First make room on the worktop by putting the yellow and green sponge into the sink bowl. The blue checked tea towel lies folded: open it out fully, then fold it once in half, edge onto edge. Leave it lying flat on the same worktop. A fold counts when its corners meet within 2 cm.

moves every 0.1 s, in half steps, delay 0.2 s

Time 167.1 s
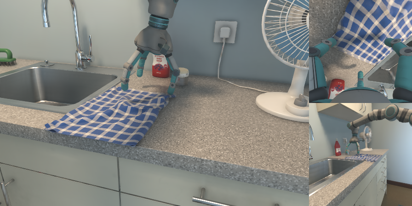C523 R495560437480598505405479523155t500412679i576543679m424544679e455479342

R502504501
R500508500
R500510500
R499510502
R500512500
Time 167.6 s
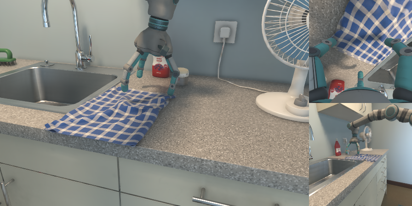C523 R495562437480598505405479523155t500412679i576543679m424544679e455479343

R500512500
R507508504
R516502508
R524502511
R527502513t500499500
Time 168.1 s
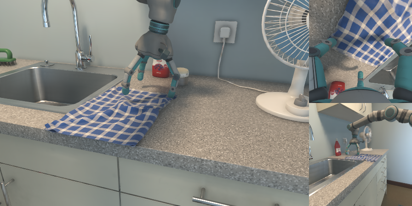C523 R496564438480598505405480523155t500413679i576543679m424544679e456482344

R527502513
R527502513
R527502513
R526502513
R518496509
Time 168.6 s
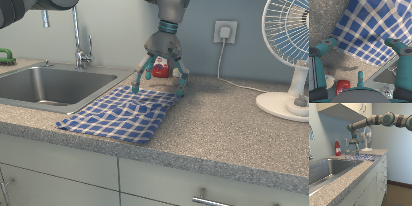C523 R504564442480598504405480523155t500413679i576543679m424544679e460492349

R507486504
R501476502
R500466500
R500468500
R500474500
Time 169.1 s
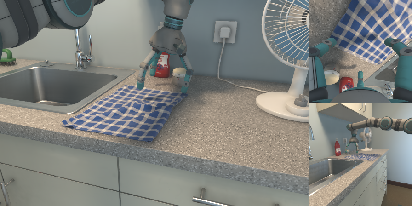C523 R506559443480598505405479523156t500412679i576543679m424544679e462496351

R498484499
hold
hold
hold
R498500501
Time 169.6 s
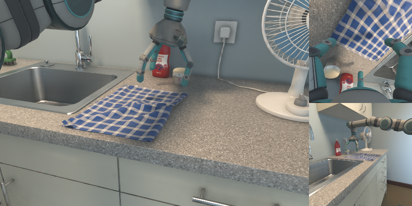C523 R506555443480598505405479523156t500412679i576543679m424544679e462497351

R485498509501506498500
R470496519502512494500
R453494531503518490500
R438494539504522486500
R426494545504526485500
R423492548504528485500
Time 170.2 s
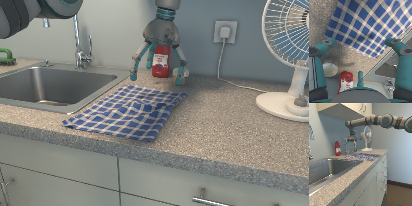C523 R498555449486599508407484533156t500412679i576543679m424544679e454489350

R430494544504524486500
R440494538506522487500
R455496529504516491500
R468496518502510494500
R485500509
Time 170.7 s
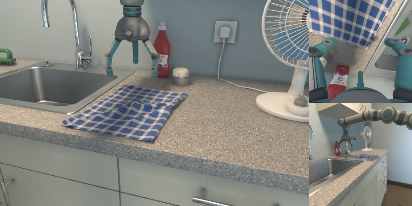C523 R480553460501599513416494554156t500412679i576544679m424544679e441485351

hold
hold
hold
hold
R500498500501522502500
R500498500503544505500
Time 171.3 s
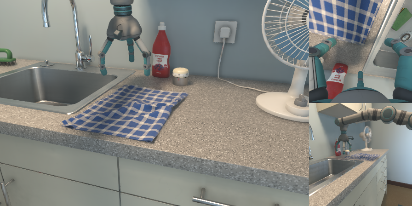C523 R477553462504599513418496556156t500412679i576543679m424544679e440486351

R500500500502564509500
R500500500503580511500
R500500500503586511500
R500498500503586511500
R500500500503586511500
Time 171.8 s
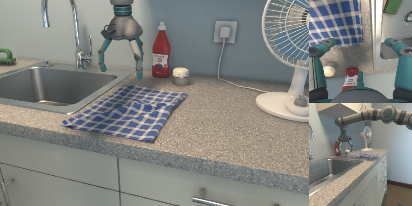C523 R477553462504599513461489591156t500412679i576544679m424544679e440486351

R500500500505586512500
R500500500505586512500
R500498500503586513500
R500500500503584513500
R502500501503582511500
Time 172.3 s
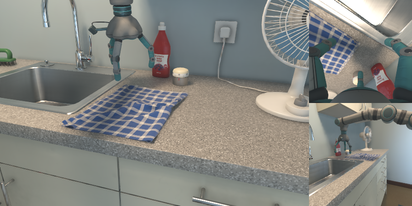C523 R477553462504599514544486589156t500412679i576544679m424544679e440486351

R500498500504570509500
R501500498502550507500
R499504498496526499500
R497508495490510489500
R491510494488502484500
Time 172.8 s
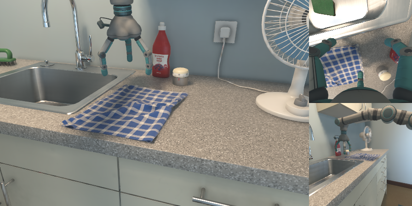C523 R478553462504599513589490545156t500412679i576544679m424544679e440486352

R494510492484500481500
R492512492482500481500
R494514492482502481500
R495510495488502484500
R497510495490500489500
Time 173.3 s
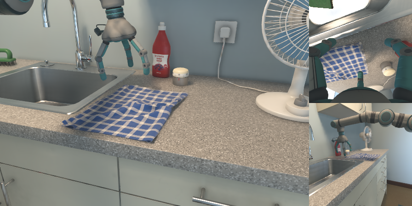C523 R476556460520598499588482544156t500412679i576544679m424544679e435496357

R499502498495500495500
hold
hold
hold
R500500500498490499500t500503500i498499500m503498500
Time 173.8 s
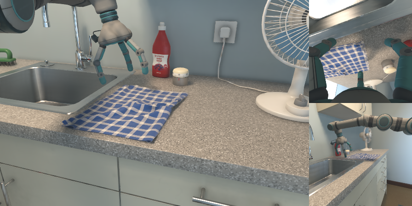C523 R476557459527596493587479545156t500412679i576544679m424544679e433500359

R502500501498482499500t500504501i496498501m504498501
R502500501498480501500t500504500i496498500m503498500
R504500501498478501500t500503500i496498500m503498500
R504500501498478499500m502499499
R502500501498478499500t500507500i497498500m503498500
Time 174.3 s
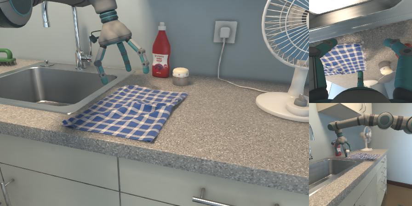C523 R476558459527596495580480556147t500416679i572542679m427542680e433496358

R502500501496478501500t500508500i496498500m503498500
R502498501498478501500t500507500i496498500m508495500
R502500501498478499500t500505500i496498500m504498500
R504498501498478499500t500504500i496498500m504498500
R504500501498480501500t500505500i496498500m504498500
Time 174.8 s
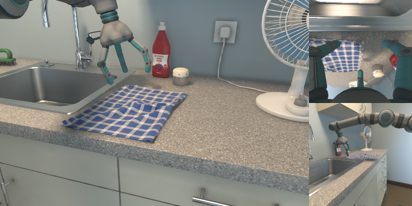C523 R477558459527596499566482573132t500425679i567539679m434538679e433491355

R504498501498480499500t500506500i492495500
R502500501498478499500t500506500i496497500m504498500
R502500501498478501500t500506500i496497500m504498500
R502500501498478501500i496498500m504498500
R502498501498478499500t500504500i496498500m509495500
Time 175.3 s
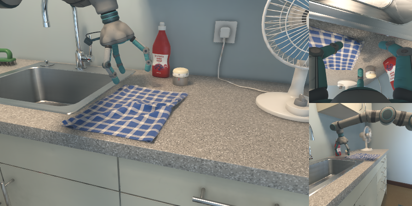C523 R478558460527596502549484586118t500434679i560534679m439535679e434488353

R504498501498478499500t500505500i496498500m504498500
R504500499498480499500t500505500i496498500m504497500
R504500499498480499500t500505500i496497500m504497500
R504500501498478501500t500505500i491495500
R502500501496478501500t500505500i496497500m505498500
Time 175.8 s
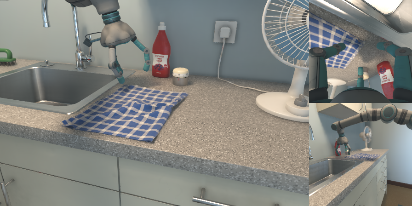C523 R479558460527596506530486594103t500441679i554531679m446531679e434485351

R502498501498478499500t500506500i495497500m505498500
R502500501498478499500t500505500i495497500m505498500
R504500501498478499500t500506500m505497500
R502502501498478501500i495497500m505497500
R502500501498480501500t500506500i495497500m505497500
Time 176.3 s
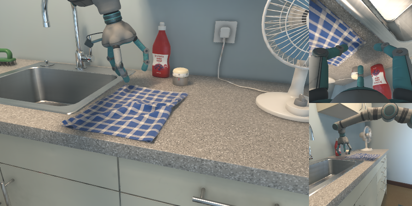C523 R479558460525596509509489599086t500449679i546526679m453527679e435483350

R502500501498480499500i495497500m505497500
R502500501498478499500t500506500i495497500m505497500
R502500501498478501500i495497500m505497500
R502502501498480501500t500506500i495497500m505497500
R504506501498486499500i495497500m505497500
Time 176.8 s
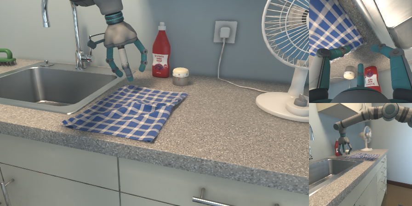C523 R480558461523597511488491599069t500458679i539522679m461523679e436482349

R504510501498494499500t500506500i495497500m505497500
R502512501i495497500m505497500
R502512501500500500500t500506500i495497500m505497500
R502514499i495497500m505497500
R501516498t500506500i495497500m505497500
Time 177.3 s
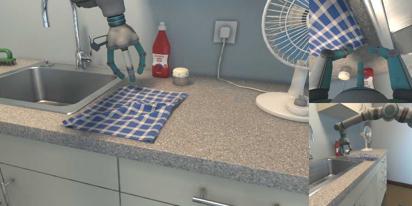C523 R480561461521597512479493598052t500466679i531518679m468519679e436483350

R500514500i495497500m505497500
R500514500t500503499i496498499m503498499
R500508500t500507497i492495496m508495496
Rt500500499i499500500m502499500
Rt500502501i498499501m502498501
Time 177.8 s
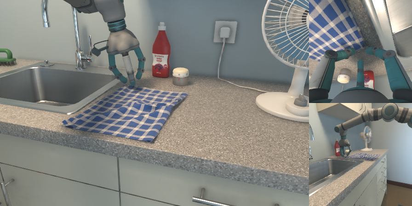C523 R481565461521597512479493598036t500473679i524514679m475515679e436483350

Ri499500502m501499502
Rt500502500i497498499m503498499
Ri499500500m501500500
Rt500501500m501500500
Ri500500501
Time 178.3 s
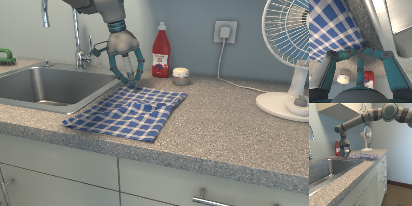C523 R481565461521597512479493598028t500477679i521512679m480512679e436483350

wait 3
R498506501502500501500t500499500
R497514503503500503500
R499514502
R500510500
R500506500
R500504500t500498500i502501500m498501500
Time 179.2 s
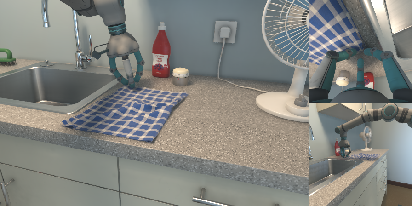C523 R480567461520597513480491597028t500476679i520512679m480512679e437484350

R502504499i503502500
R505502497t500496500i506503500m496502500
R505502497502500501500
R505502497t500495500i507504500m496502500
Rt500495501i507503501m498501500
